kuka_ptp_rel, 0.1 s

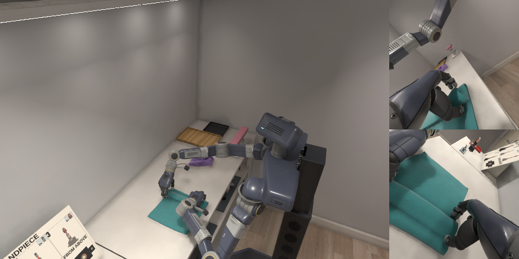R joints -2 75 -70 35 89 -72 -57, 595 54 35, 0 -14 -99, 4 99 -14, 51, tips 15 14 125, 24 80 125, 6 80 125, -10 40 66, -21 39 60. L joints 65 46 -93 100 101 -62 -67, 386 48 32, 1 -42 -91, -3 91 -42, 50, tips 15 -14 124, 23 -79 126, 7 -80 125, -10 -40 66, -21 -39 60. Torso joints 521. Base. Camera -35 1060 1179, 37 -78 -51, -90 -44 2

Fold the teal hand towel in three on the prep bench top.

R: PTP_REL {A1 -0.12, A2 0.07, A3 0.03, A4 -0.07, A5 -0.01, A6 -0.02, A7 0.07}
L: PTP_REL {A1 0.07, A2 0.05, A3 0.08, A4 0.00, A5 0.08, A6 -0.12, A7 -0.03}
L: GRIP(50.0)
